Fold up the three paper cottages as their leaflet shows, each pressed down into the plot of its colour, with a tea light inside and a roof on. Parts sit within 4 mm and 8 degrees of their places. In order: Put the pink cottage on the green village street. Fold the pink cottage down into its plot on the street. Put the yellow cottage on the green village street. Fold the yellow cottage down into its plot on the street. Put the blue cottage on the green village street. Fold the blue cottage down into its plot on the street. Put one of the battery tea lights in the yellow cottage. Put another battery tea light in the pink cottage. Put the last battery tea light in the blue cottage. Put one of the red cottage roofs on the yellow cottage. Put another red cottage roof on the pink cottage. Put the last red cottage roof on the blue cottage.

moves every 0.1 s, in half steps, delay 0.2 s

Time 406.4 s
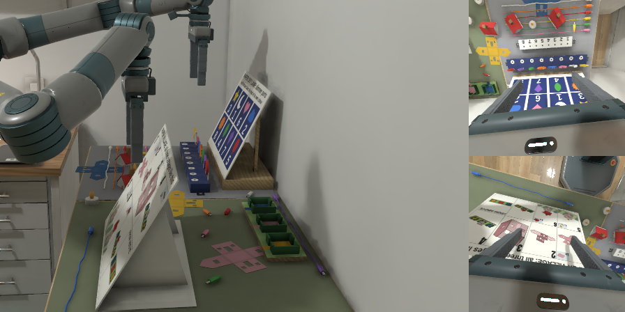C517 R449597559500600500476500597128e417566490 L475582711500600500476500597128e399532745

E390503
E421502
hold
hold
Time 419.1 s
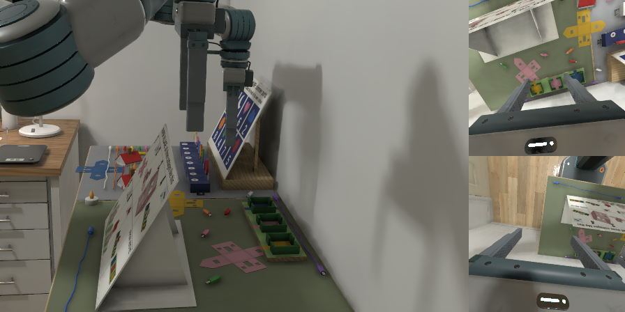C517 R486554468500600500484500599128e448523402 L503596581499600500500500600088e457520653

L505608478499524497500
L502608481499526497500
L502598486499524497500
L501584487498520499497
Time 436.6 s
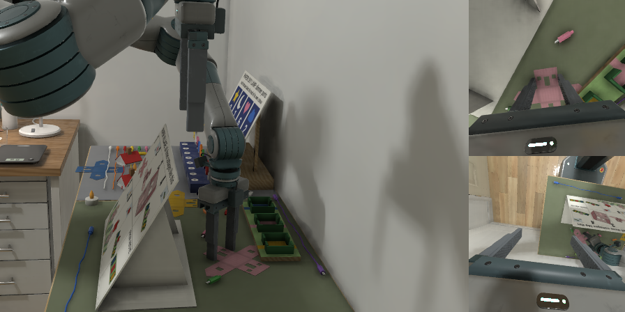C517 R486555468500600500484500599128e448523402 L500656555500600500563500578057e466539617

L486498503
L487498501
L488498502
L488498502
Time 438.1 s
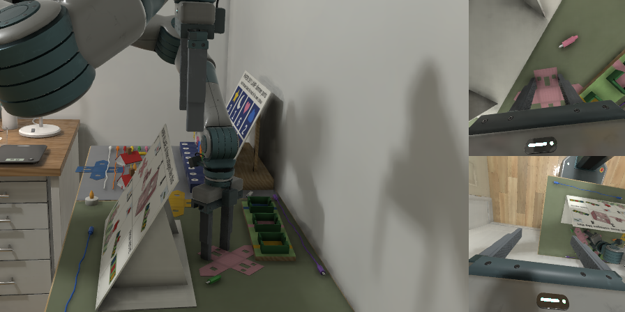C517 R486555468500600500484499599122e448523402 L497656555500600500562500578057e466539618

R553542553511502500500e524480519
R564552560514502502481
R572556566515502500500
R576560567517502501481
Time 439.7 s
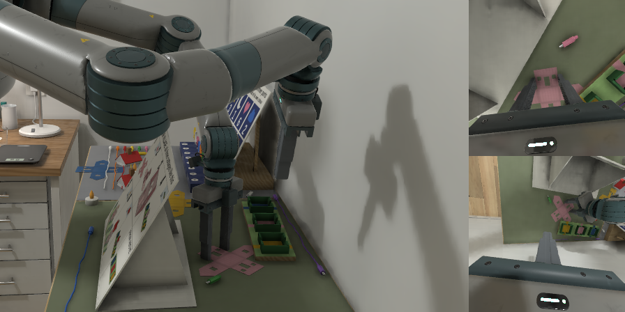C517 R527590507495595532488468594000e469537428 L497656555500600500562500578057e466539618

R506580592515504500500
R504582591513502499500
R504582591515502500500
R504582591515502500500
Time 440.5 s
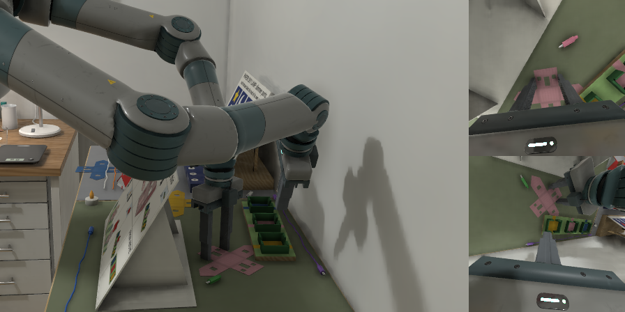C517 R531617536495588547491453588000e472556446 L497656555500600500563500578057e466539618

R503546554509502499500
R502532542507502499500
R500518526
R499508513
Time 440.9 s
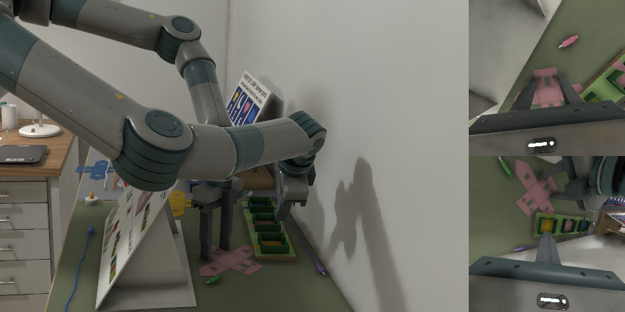C517 R532627546495585552492447585000e472563455 L497656555500600500563500578057e466539618

hold
hold
hold
hold
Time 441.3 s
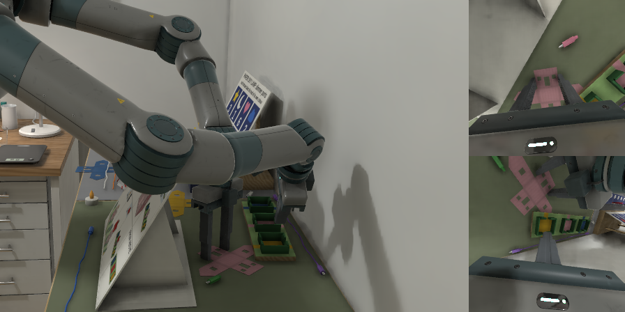C517 R533630550496584555493445583000e472564457 L497656555500600500562500578057e466539618

hold
R497496503
R495494502
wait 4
Re512484503
Re518470499
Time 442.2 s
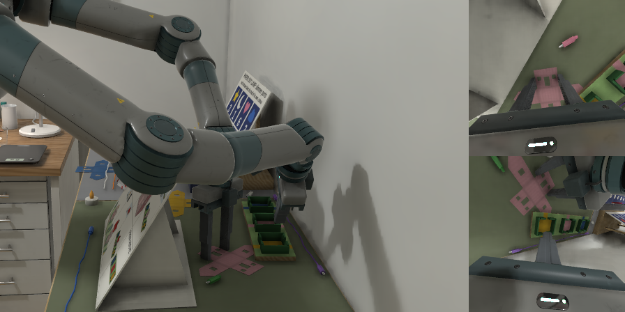C517 R532630550496584555493445583000e471564457 L497656555500600500562500578057e466539618

R499498502e523458497
Re522454499
Re522452501
Re521454502
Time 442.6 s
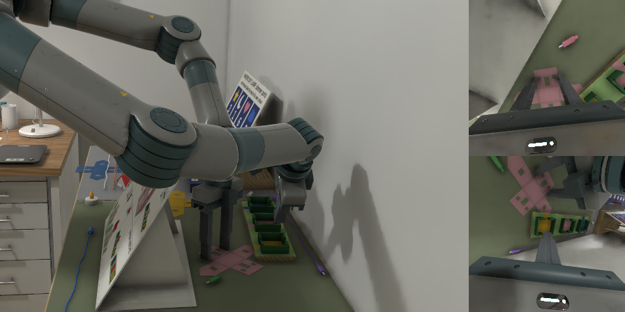C517 R532630551496584555493445583000e473561456 L497656555500600500562500578057e466539618

hold
hold
hold
hold
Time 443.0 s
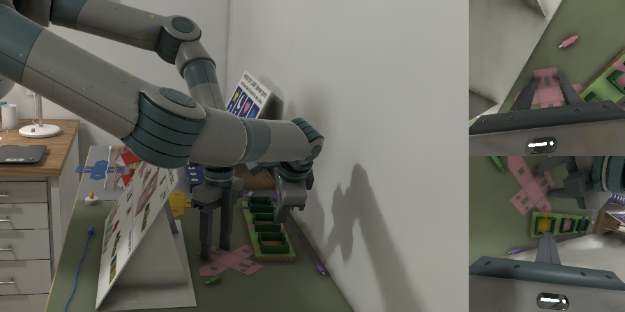C517 R532630551496584555493445583000e476553455 L497656555500600500562500578057e466539618

hold
R497502503
R495508507
R495518511
R496526515
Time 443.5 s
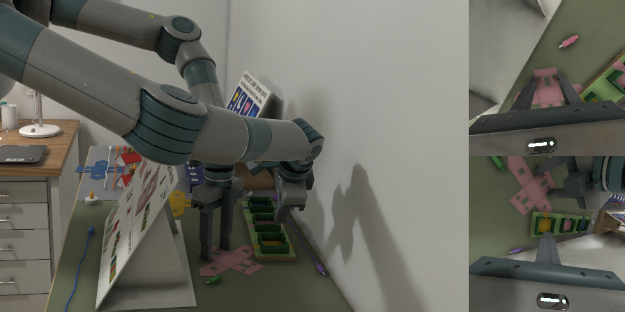C517 R532630551496584555493445583000e477553455 L497656555500600500562500578057e466539618

R496536520
R497542523
R496546524
R496546524
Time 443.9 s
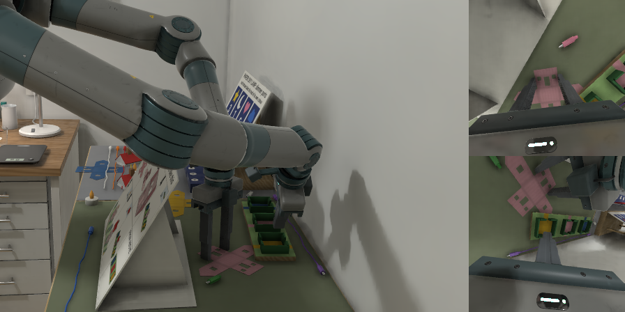C517 R532635553496584555493445583000e476555457 L497656555500600500562500578057e466539618

R494546524
R495544522
R495540522499500502500
R496534520
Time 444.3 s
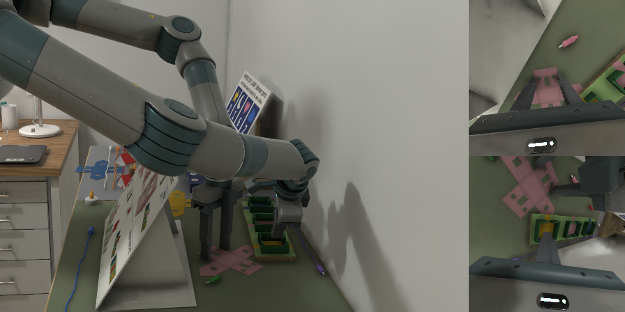C517 R532642556496584555493445583000e476559463 L497656555500600500563500578057e466539618

R497526518
R497518512
R497510507
hold
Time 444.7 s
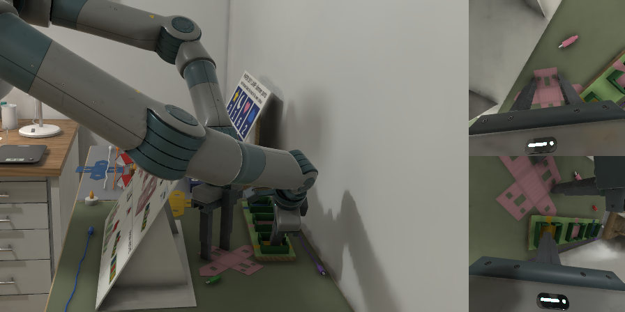C517 R532649560495584555493445583000e475563468 L497656555500600500563500578057e466539618

hold
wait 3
R499498502
R502498501
R506498502
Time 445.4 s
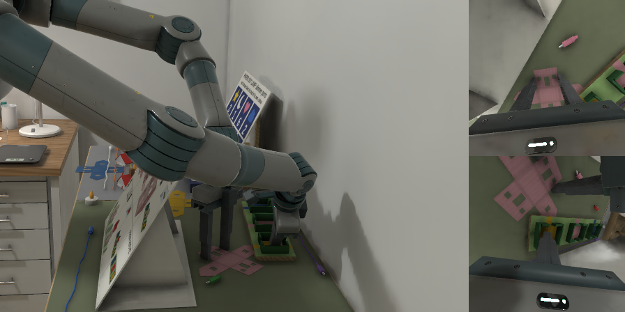C517 R532650560495584554493445583000e475564470 L497656555500600500563500578057e466539618

R508496501499500497500
R509496504
R509496504
R509498504
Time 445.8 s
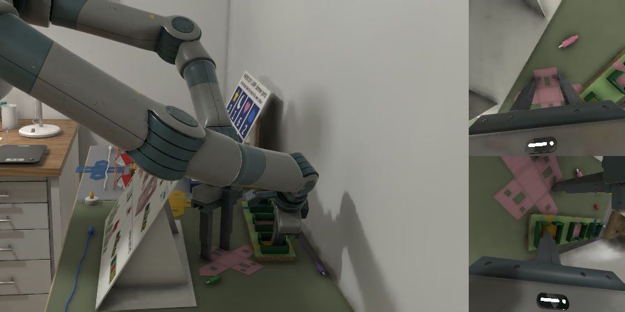C517 R532650560495584554493445583000e475564471 L497656555500600500563500578057e466539618

R510496502
R510496502
R511496500
R511498500
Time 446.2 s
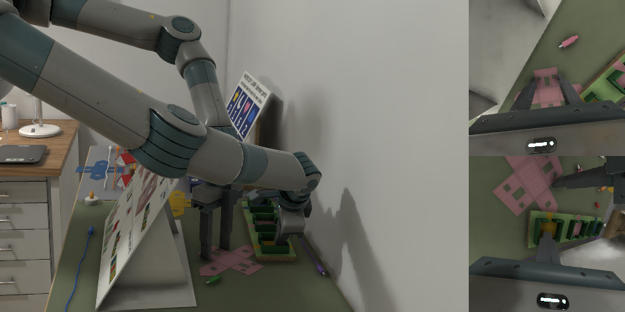C517 R534650561495584554493446584000e476564473 L497656556500600500563500578057e466539618

R511498500
R510498502
R509496504
R507496503
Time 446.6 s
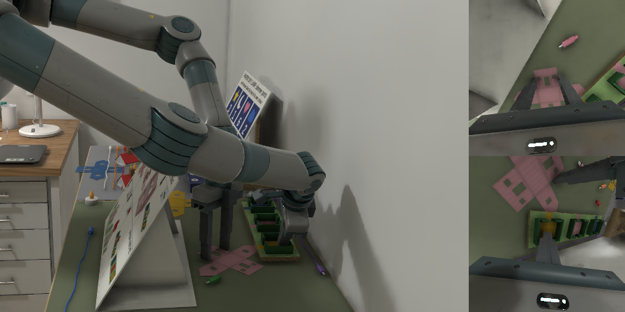C517 R537650561495584554493446584000e476563475 L497656556500600500563500578057e466539618

hold
hold
hold
L496498500
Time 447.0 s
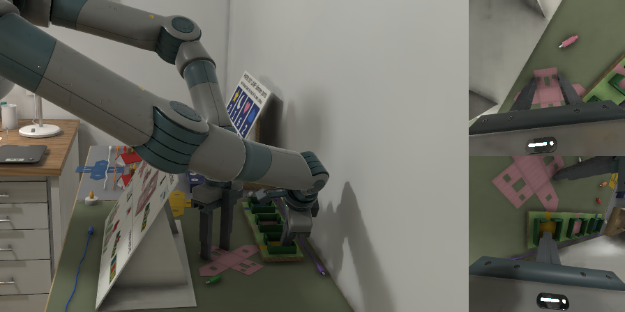C517 R538650561495584554493446584000e476563477 L497656556500600500563500578057e466539618

L496498500500498500500
L495498502500496500500
L495498502500492500500
L492496503498490499500
L491496505499488497500
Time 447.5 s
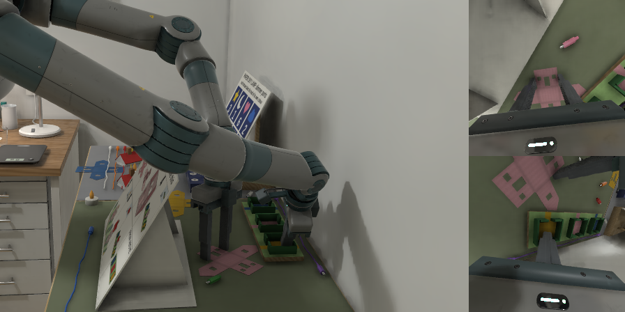C517 R538650561495584554493446584000e476563477 L496656555500600500562500579057e466539618

L491496505501488498500
L489498504500488500500
L490498502500490500500
L493498501500490500500
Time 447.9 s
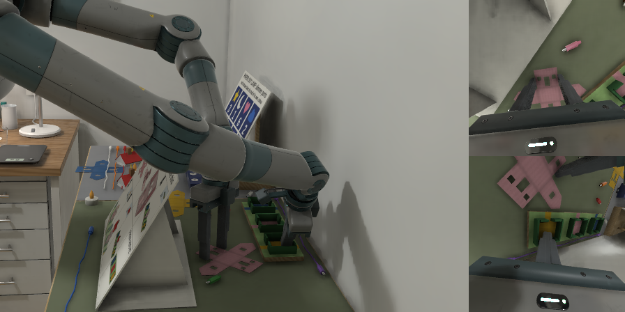C517 R538650561496584554493446584000e476563477 L495656556501600500556500583057e466538619

L495498502
L495498502500494500500
hold
hold
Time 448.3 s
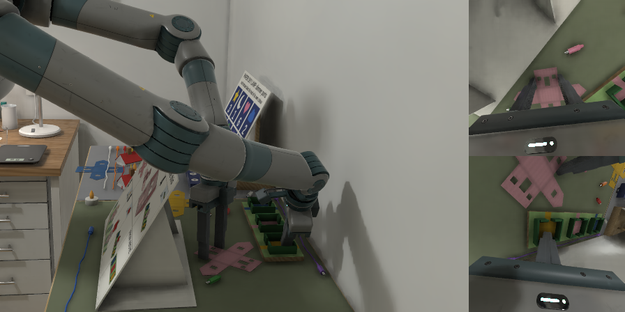C517 R538650561496584554493446584000e476563477 L494656556500600500552500585057e466538620

hold
hold
R492490499 L498494499
R485482494 L498490499
R485464485 L499484502
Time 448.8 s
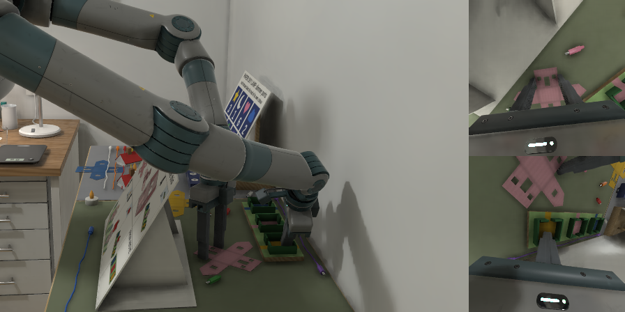C517 R538650561496584554493446584000e476563477 L494656556500600500551500586057e466538620

R488446471 L497478501
R492426457 L497470501
R492416442 L498466504
R492418427502498501500 L501466507500496500500
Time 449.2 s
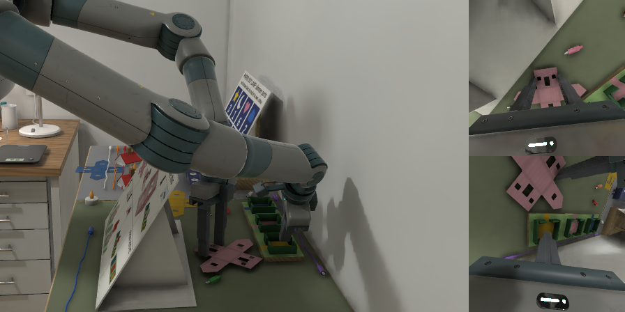C517 R537644558496584554493446584000e477561471 L494653556500600500551500586057e466537620

R493422414e495456415 L502468510500494500500
R492428407 L505470513500490500500
R490428407504496502500 L506470516500488500500
R488430406 L507470518499486502500
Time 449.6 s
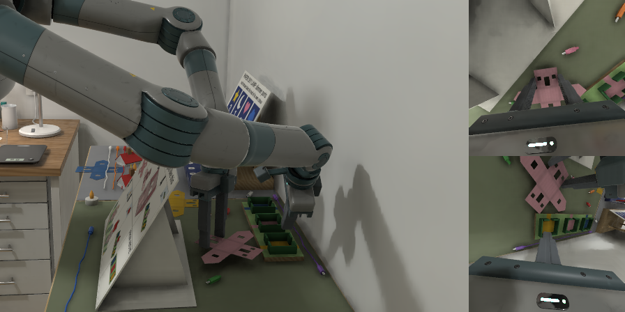C517 R536631546496584555492445583000e477554457 L495648557500600500549500587057e466533622

R490432407504496502500 L506470518499486502500
R493432405 L506472518500488500500e500480511
R493434404502496501500 L506476516500490500500
R492438412 L503480512500492500500
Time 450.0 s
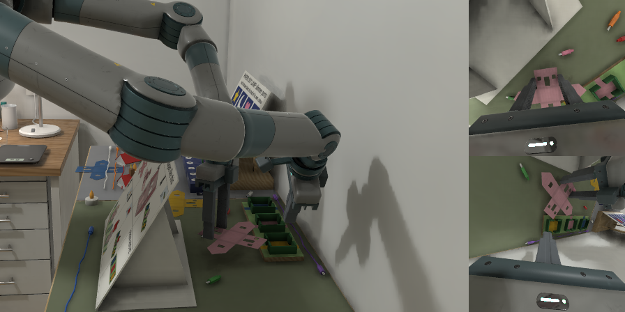C517 R535620530495583556491444582000e474548442 L496644560500600500542500591057e466530625

R494446423502496501500 L501486509500494500500
R496456444502498501500 L500490504500496500500
R496468459
R497480477
